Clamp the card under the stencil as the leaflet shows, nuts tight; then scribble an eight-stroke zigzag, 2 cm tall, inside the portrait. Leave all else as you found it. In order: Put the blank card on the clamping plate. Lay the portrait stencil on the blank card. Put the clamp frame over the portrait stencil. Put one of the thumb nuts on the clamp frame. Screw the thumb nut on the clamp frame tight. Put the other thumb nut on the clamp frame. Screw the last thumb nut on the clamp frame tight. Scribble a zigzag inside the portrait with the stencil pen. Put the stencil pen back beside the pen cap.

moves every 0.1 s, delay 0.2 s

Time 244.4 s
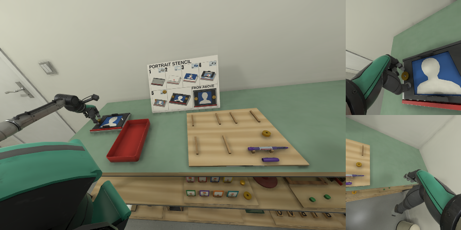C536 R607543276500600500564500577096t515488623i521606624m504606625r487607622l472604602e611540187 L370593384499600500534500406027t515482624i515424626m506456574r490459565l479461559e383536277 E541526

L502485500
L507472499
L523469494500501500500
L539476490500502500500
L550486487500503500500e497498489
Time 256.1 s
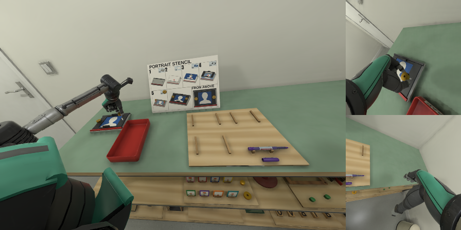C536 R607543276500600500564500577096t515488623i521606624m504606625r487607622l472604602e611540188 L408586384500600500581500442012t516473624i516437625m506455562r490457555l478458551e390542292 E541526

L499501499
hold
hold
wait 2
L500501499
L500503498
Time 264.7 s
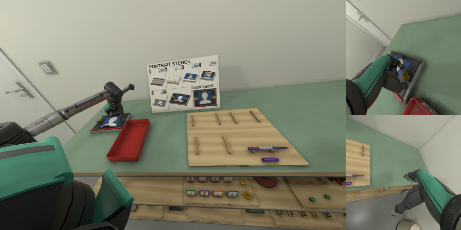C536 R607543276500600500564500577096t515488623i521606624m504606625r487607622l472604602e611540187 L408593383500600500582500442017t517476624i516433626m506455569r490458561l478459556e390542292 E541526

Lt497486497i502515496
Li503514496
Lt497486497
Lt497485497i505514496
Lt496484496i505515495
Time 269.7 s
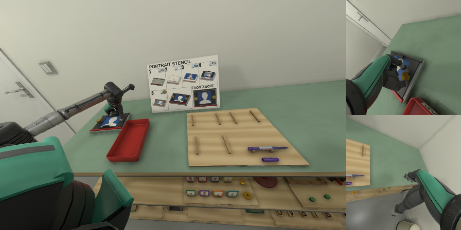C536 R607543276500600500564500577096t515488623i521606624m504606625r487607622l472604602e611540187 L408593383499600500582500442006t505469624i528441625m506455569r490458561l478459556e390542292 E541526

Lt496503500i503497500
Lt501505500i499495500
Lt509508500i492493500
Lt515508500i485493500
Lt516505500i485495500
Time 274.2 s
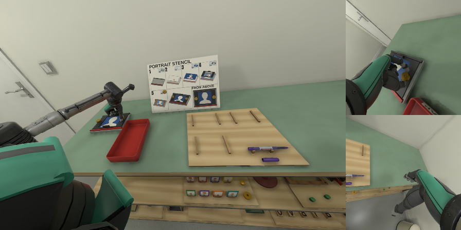C536 R607543276500600500564500577096t515488623i521606624m504606625r487607622l472604602e611540187 L408593383500600500582500442016t509475624i523433626m506455569r490458561l478459556e390542292 E541526

Lt504489498i499511498
Lt501484497i502516497
Lt497486497i502515497
L500500500i502514496
Lt497486496i503514495
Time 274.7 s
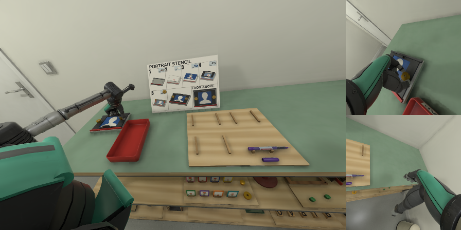C536 R607543276500600500564500577096t515488623i521606624m504606625r487607622l472604602e611540187 L408593383499600500582500442012t517473624i516436626m506455569r490458561l478459556e390542292 E541526

Lt496485496i504515495
L500500499i505515495
Lt496483497i505515496
Lt497483497i503516495
Lt499482497i501516495
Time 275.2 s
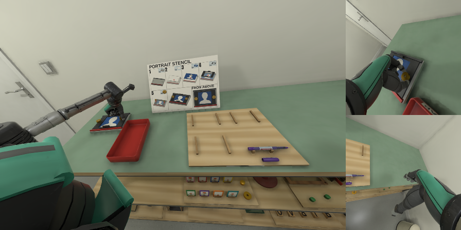C536 R607543276500600500564500577096t515488623i521606624m504606625r487607622l472604602e611540187 L408593383499600500582500442010t511472624i522437626m506455569r490458561l478459556e390542292 E541526

Lt501483497i499516495
Lt496497500i503504500
Lt495500500i504500500
Lt496502500i504498500
Lt500505500i500496500
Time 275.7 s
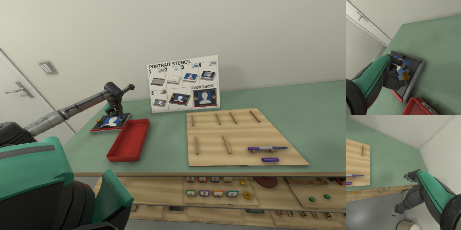C536 R607543276500600500564500577096t515488623i521606624m504606625r487607622l472604602e611540187 L408593383499600500582500442004t502467624i530441626m506455569r490458561l478459556e390542292 E541526

Lt507508500i493493500
Lt514508500i486493500
Lt516506500i484495500
Lt512500499i490500499
Lt506493499i496508499
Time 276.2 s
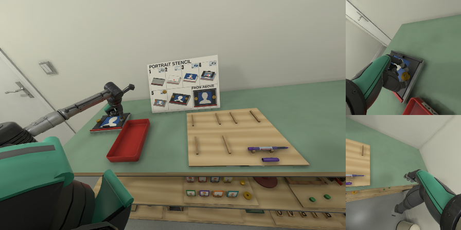C536 R607543276500600500564500577096t515488623i521606624m504606625r487607622l472604602e611540187 L408593383500600500582500442017t512476624i520433626m506455569r490458561l478459556e390542292 E541526

Lt502486498i501515497
Lt500485497i502516496
Lt497487497
Lt496487497i503514496
Lt496486497i504515496
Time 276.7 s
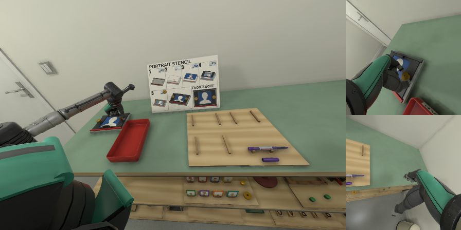C536 R607543276500600500564500577096t515488623i521606624m504606625r487607622l472604602e611540187 L408593383500600500582500442012t518473624i515436626m506455569r490458561l478459556e390542292 E541526

Lt496485496i505515495
Lt496484496i505516495
Lt497483497i504516495
Lt498483497i502517495
Lt500483497
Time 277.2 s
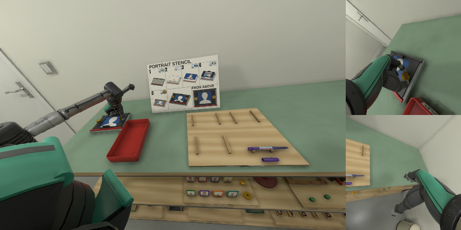C536 R607543276500600500564500577096t515488623i521606624m504606625r487607622l472604602e611540187 L408593383500600500582500442009t509471624i524438626m506455569r490458561l478459556e390542292 E541526

Lt502484497i497516495
Lt496499500i503501500
Lt495502500i504499500
Lt498504500i503497500
Lt504507500i497494500
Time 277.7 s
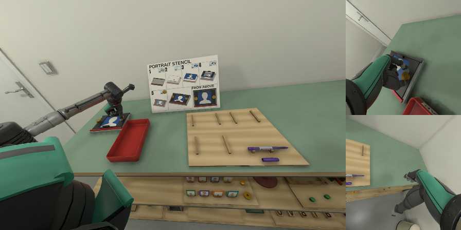C536 R607543276500600500564500577096t515488623i521606624m504606625r487607622l472604602e611540187 L408593383499600500582500442005t501468624i531441626m506455569r490458561l478459556e390542292 E541526

L500500500t512508500i489492500
Lt516507500i484494500
Lt514503500i487498500
Lt508496499i494505499
Lt503488498i500512498
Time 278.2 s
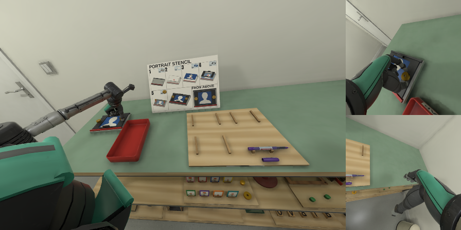C536 R607543276500600500564500577096t515488623i521606624m504606625r487607622l472604602e611540187 L408593383500600500582500442018t515477624i517433626m506455569r490458561l478459556e390542292 E541526

Lt501484497i502516496
Lt497486497
Lt497487497i502514496
Lt496486497i503514496
Lt496486497i504515496
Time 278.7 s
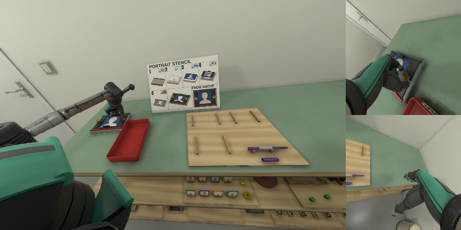C536 R607543276500600500564500577096t515488623i521606624m504606625r487607622l472604602e611540187 L408593383500600500582500442012t517473624i516436626m506455569r490458561l478459556e390542292 E541526

Lt496485497i505515496
Lt496484496i504516495
Lt497483497i503516495
Lt499482497i501517495
hold
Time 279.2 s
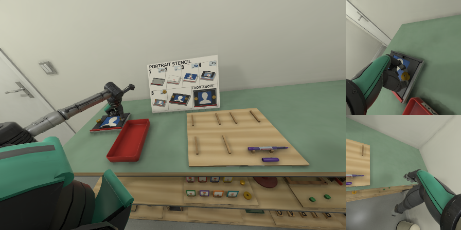C536 R607543276500600500564500577096t515488623i521606624m504606625r487607622l472604602e611540187 L408593383500600500582500442009t508471624i525438626m506455569r490458561l478459556e390542292 E541526

Lt497498500i503502500
Lt495501500i503499500
Lt496503500i503498500
Lt501505500i499495500
Lt509508500i492492500
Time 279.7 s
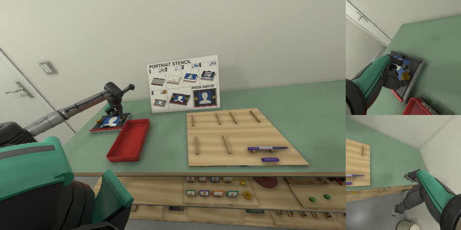C536 R607543276500600500564500577096t515488623i521606624m504606625r487607622l472604602e611540187 L408593383500600500582500442006t500469624i532440626m506455569r490458561l478459556e390542292 E541526

Lt515508500i485492500
Lt516505500i485495500
Lt510499499i491502499
Lt505491498i498510498
Lt501485497i501516497
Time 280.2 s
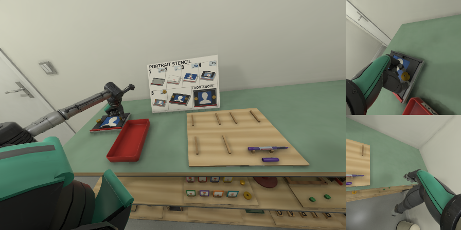C536 R607543276500600500564500577096t515488623i521606624m504606625r487607622l472604602e611540187 L408593383500600500582500442016t518476624i515433625m506455569r490458561l478459556e390542292 E541526

Lt497486497i502515496
hold
Lt497486497i503514496
Lt497486497i504514496
Lt496485497i505515496
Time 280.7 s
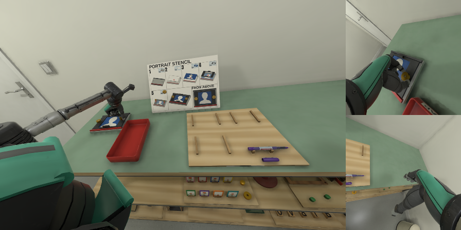C536 R607543276500600500564500577096t515488623i521606624m504606625r487607622l472604602e611540187 L408593383499600500582500442012t516473624i516437625m506455569r490458561l478459556e390542292 E541526

Lt496484497i505516496
Lt497483497
Lt498483497i501517495
Lt500483497i499516495
Lt496496500i504504499
